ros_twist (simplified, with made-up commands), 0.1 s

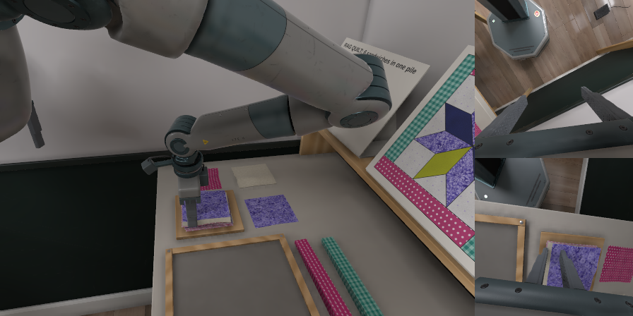R 381 -230 46, 14 5 -99, 94 31 15, 28. L 443 277 193, 0 0 -100, 0 100 0, 128. Base. Camera -222 -438 598, 85 13 -51, 15 -99 1

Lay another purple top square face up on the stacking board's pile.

right_twist: {linear: {x: -0.009, y: 0.002, z: -0.003}, angular: {x: 0.01, y: -0.09, z: 0.00}}
right_gripper: {position: 0.021}
left_twist: {linear: {x: 0.000, y: 0.000, z: 0.000}, angular: {x: 0.00, y: 0.00, z: 0.00}}
left_gripper: {position: 0.128}
cmd_vel: {linear: {x: 0.000, y: 0.000}, angular: {z: 0.00}}
